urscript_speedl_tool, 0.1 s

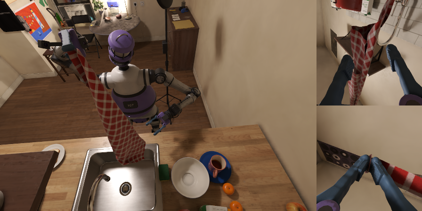R -250 191 357, 41 -28 -87, 12 96 -25, 1. L -88 783 453, -73 -2 -68, 60 45 -66, 62. Camera 1004, -5 78 63, 100 6 0

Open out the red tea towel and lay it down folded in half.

speedl(in_tool([0.000, 0.000, 0.000, 0.00, 0.00, 0.00]), a=5) # right
rq_move(255) # right
speedl(in_tool([0.031, -0.046, 0.055, -0.04, -0.63, -0.73]), a=5) # left
rq_move(97) # left
